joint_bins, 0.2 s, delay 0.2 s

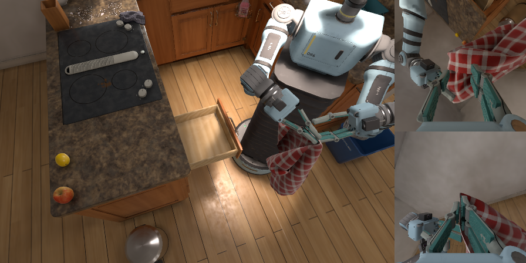R joints 69 -2 78 66 -88 -171, 556 12 1434, 34 92 -18, 68 -37 -63, 2. L joints 54 4 116 57 -101 40, 486 44 1377, 53 -79 -31, 43 57 -70, 46. Torso joints 503. Camera 923 -159 1970, -39 -20 -90, -45 89 0

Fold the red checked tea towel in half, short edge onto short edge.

128 128 128 128 128 128 0 128 125 126 125 128 125 98 128
